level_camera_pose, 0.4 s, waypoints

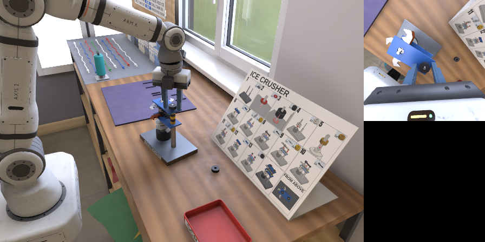R -32 450 796, 1 100 1, 96 -1 -28, 35. Camera 643, 0 54 84, 100 0 0
R492613449501600501596499472035

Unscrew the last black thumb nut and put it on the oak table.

R492612449501600500539500408035
